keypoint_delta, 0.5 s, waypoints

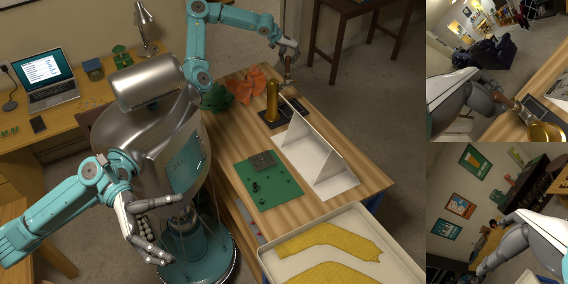R -145 581 318, 99 0 -16, -15 29 -94, 96, tips 15 -12 123, 21 106 124, 4 106 125. L 240 898 1285, 0 100 -1, -97 0 -24, 23, tips 14 -27 124, 24 -64 125, 6 -65 125. Base. Camera 1223, -8 73 68, 99 11 0

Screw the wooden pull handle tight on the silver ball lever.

R499500500 L500501499515499465487499540t501505500i500493500m500494500 B500500500
